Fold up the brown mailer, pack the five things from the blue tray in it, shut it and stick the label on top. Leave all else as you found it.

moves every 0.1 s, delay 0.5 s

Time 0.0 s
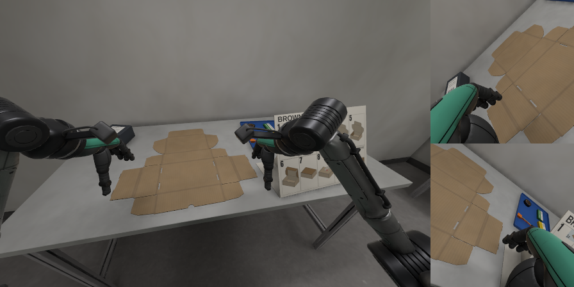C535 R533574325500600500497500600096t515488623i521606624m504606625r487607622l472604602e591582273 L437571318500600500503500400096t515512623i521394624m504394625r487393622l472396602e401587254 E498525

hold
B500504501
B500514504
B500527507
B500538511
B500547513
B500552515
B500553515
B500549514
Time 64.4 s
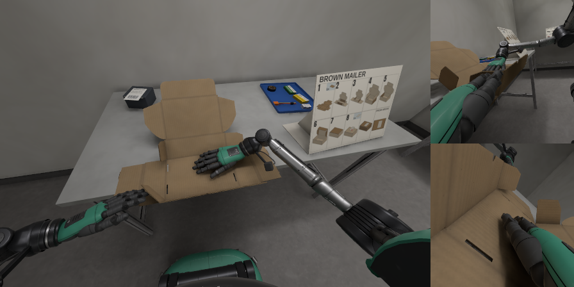C548 R507630327469595495408469476030t556604574i527644596m504654601r482644598l460623585e589590270 L442616274563577490439541432029t555396574i527357597m504348604r483355598l460378585e410584181 E492540

L499505502503502502500
Rr500494507 L489507491508495498500m500500501
L482509483512490496500m500501501
Rr500495506 L480510480513488496500
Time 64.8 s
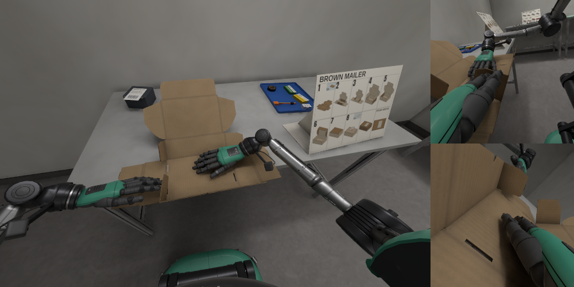C548 R507630326469595495408469476030t556604574i527644596m504654601r482644598l460623585e589590270 L445613283549583475424527442030t555396574i527357597m505346601r483355598l460378585e396583201 E492540

Ri499495506m497473521r500496505 L478511480513488496500m500501501
Rr500496504 L478513482513488496500
Ri499495505r500496504 L480515483514488497500
Rr499497504 L484517483514489498500
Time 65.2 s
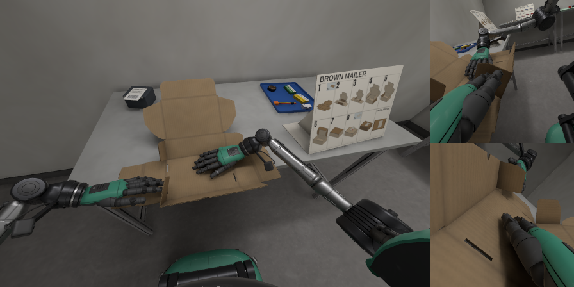C548 R507630326469595495408469476030t556604574i527644597m505653602r483644598l460623585e589590270 L444615283545587479421528446030t555396574i527357597m504345601r483355598l460378585e394583203 E492540

L487518482515489499500
Ri499494505m497473522r500497503 L489519482515489500500
Rr500497503 L491520482515489501500
Rr500498502 L492523484514490500500e533501489
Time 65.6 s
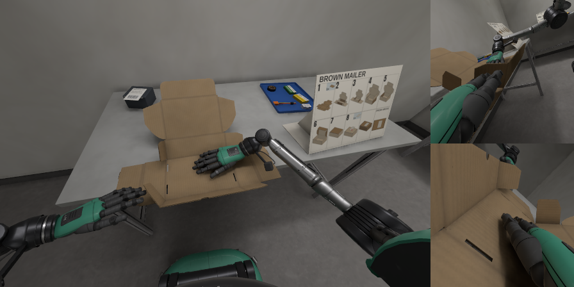C548 R507630326469595495408469476030t556604574i527644597m505653602r483644598l460623585e589590270 L435620275552585505434544439030t555396574i527357597m504347602r483355598l460378585e407583182 E492540

Ri500495505r500497503 L495534490513491498500e518503498
Ri500496505 L497544499511491496500e505509507
L497543512508493496500e495514516
Rr500496504 L495534520504495497500e492518522
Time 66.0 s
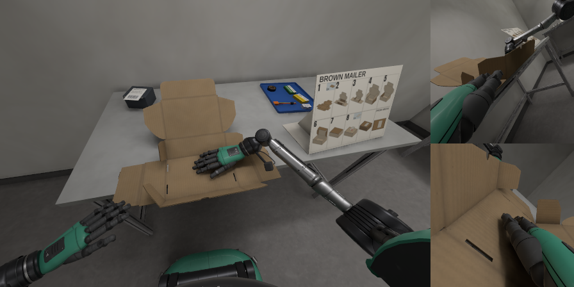C548 R507630326469595495408469476030t556604574i527643596m504654601r482645598l460623585e589590270 L430627268550580533444559441030t555396574i527357597m504347602r483355598l460378585e425583171 E492540

Ri500493507 L496519516
Ri500493508m498471523 L498507506500499500500
L499501501
hold
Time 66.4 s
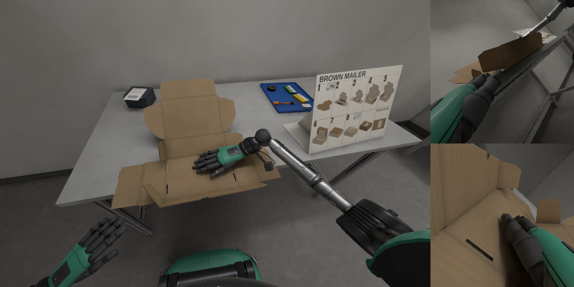C548 R507630326470595495408469476030t556604574i527644596m504654601r482645597l460623585e589590270 L428642265546570554455571446030t555396574i527357597m504347602r483355598l460378585e434585170 E492540

hold
hold
L493495518499501501500
L488487532498501501500
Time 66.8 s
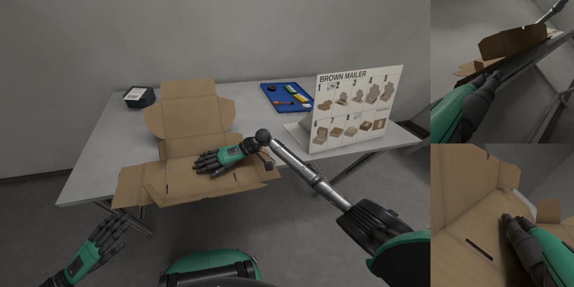C548 R507630326469595495408469476030t556604574i527644596m504654601r482645598l460623585e589590270 L426648270546567558458574447030t555396574i527357597m504347602r483355598l460378585e432590176 E492540

L489471529498503501500
Rr500497503 L494458516498505502500
Rm497472522r500497503 L500452514497507503500e477486493
L505453518497508503500m500499499e472487500
Rr500497504 L511455522496510504500e468488507
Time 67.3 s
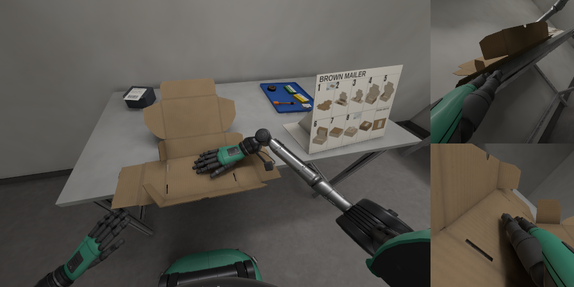C548 R507630327469595495408469476030t556604574i527644597m504654601r482644598l460623585e589590270 L424647275546568557457573447030t555396574i527357597m504347602r483355598l460378585e431591177 E492540

L515456523495512505500m500498498e464488513
L520459521494513507500i500499499
Rr500497503 L523463520493514509500
L527469519493514510500m500498497
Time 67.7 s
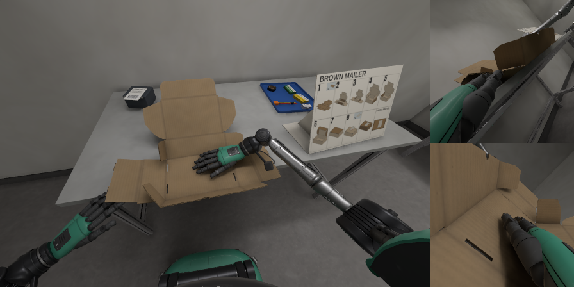C548 R507630326469595495408469476030t556604574i527644597m504654601r482644598l460623585e589590270 L423629282548572550450569448029t555396574i527357598m504348603r483355598l460378585e422588178 E492540

L530475518493513511500m500498497
L531483515494511510500
L528490512496508508500
L517496508498504504500e486490519
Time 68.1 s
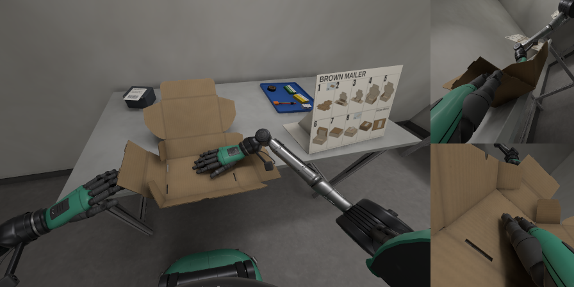C548 R507630326469595495408469476030t556604574i527644597m504654602r482645598l460623585e589590270 L430612290548580535435560453030t555396574i527356597m504347603r483355598l460378585e407583182 E492540

Rr500498503 Lm501500500
Rm497473521
L500501501500500500500
Rr501498502
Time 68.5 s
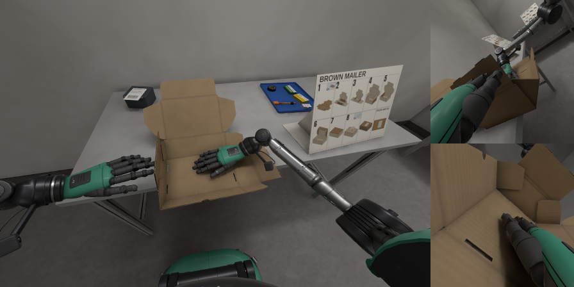C548 R507630326469595495408469476030t556604574i527644597m504654602r482644598l460623585e589590270 L441603295541589520420545460030t555396574i527356597m504346601r483355598l460378585e391576197 E492540

Rr500499501 L500501502m501500501
Rr500498502
Ri500493507r500499501 Lm502501501e507511500
Lm502502502e515521499
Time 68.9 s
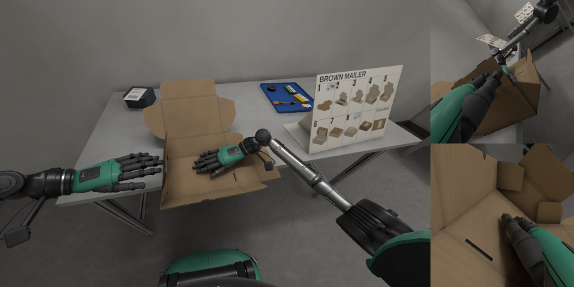C548 R507630326469595495408469476030t556604574i527644597m504654602r482645598l460623585e589590270 L445602296538591517417542462030t555396574i527356597m504346601r483355598l460378585e387573201 E492540

Rm498472522r500498501 Le519524500
Lm501500500e517519501
Rr500498502 Lm501500500
Ri499493507m497472522r501497503
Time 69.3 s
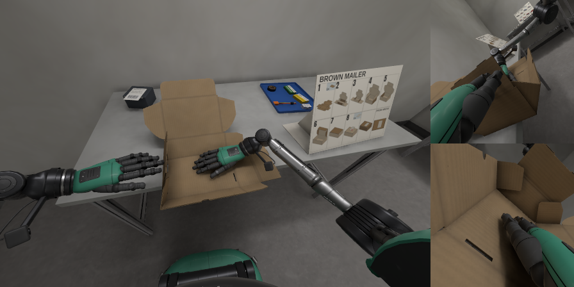C548 R507630326469595495408469476030t556604574i527644597m504654601r482645598l460623585e589590270 L445602296538591517417541462030t555396574i527356597m504346601r483355598l460378585e387573201 E492540

hold
Lm500501500
Rr500499502
L497499501
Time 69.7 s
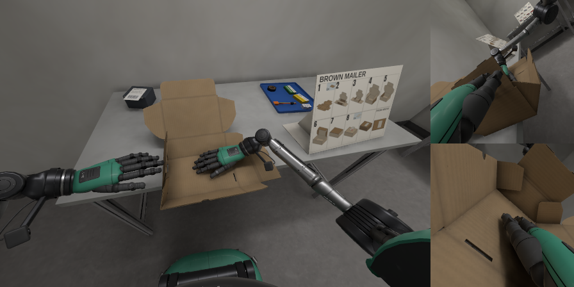C548 R507630326469595495408469476030t556604574i527643597m505654601r482644597l460623585e589590270 L445602296538591517418542462030t555396574i527356597m505347602r483355598l460378585e394582201 E492540

Ri499493508r500498503 L486494500498501503500
L474486499497501506500m500499500
L464476498496502509500m500499500
Rm497471522 L462470497495503511500m500500501
Ri500493507r500498502 L473465500494503514500m500501501
